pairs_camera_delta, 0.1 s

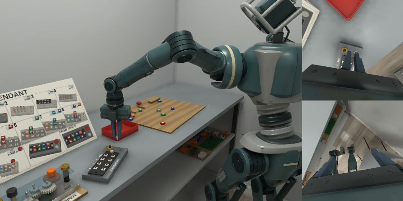R 661 -136 1455, 0 95 33, 98 -6 17, 110. L -137 135 1028, 1 95 32, 98 6 -19, 11. Base. Camera 549, 0 -95 -33

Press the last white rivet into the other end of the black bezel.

R: position x=+0 y=+0 z=+0 | L: position x=-15 y=+17 z=-49 rotation rx=+0.0 ry=-0.1 rz=+0.1 grip=-11
